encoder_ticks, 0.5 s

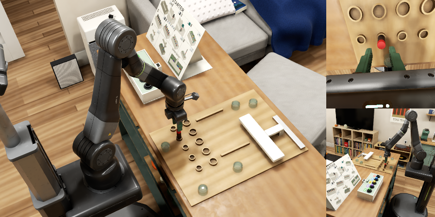R joints -20 34 111 0 36 21, 426 66 107, 0 0 -100, -1 -100 0, 34. Torso joints 506. Base. Camera 7 -916 1432, 23 62 -75, 90 -43 -8
1819,2429,3308,2052,2452,2281,34,506,0,0,2048

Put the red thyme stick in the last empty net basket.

1819,2434,3310,2046,2447,2286,34,506,0,0,2048
